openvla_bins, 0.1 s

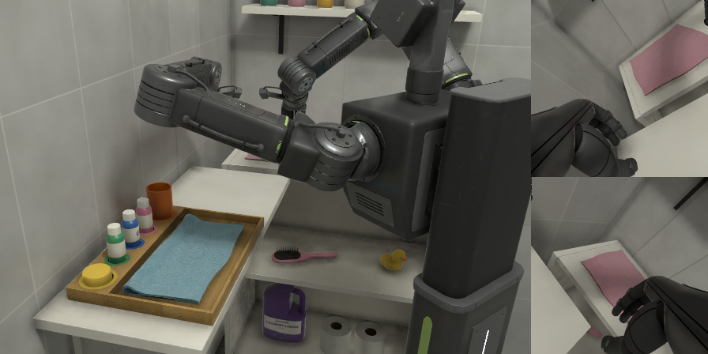R 59 -114 1293, -1 92 39, 1 -39 92, 26, tips 13 20 104, 18 58 105, 3 58 105, -11 59 102, -23 60 92. L -133 -117 1291, -2 92 39, 0 39 -92, 25, tips 13 -20 104, 18 -58 105, 3 -58 105, -11 -58 102, -23 -60 92. Base. Camera 538, 2 -92 -39

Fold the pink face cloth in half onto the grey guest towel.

128 128 128 128 128 128 82 128 128 128 128 128 128 128 128 128 128 128 128 128 128 128 128 128 128 128 128 128 80 128 128 128 128 128 128 128 128 128 128 128 128 128 128 128 138 122 118
